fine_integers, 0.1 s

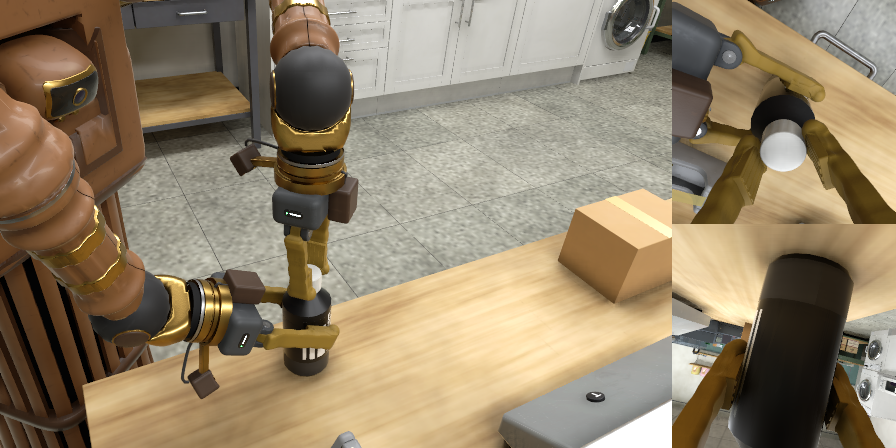R 499 -66 70, 65 64 -42, -70 71 -1, 52. L 497 -70 139, 0 0 -100, 0 100 0, 29. Camera 653 -502 521, -23 79 -57, 95 31 4
49907,-6554,7010,-7802,18890,4887,5218,49661,-6958,13943,-33,31388,15,2894

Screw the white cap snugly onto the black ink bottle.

49928,-6546,7030,-7788,18871,4930,4253,49555,-7073,13746,8627,30198,-5,0
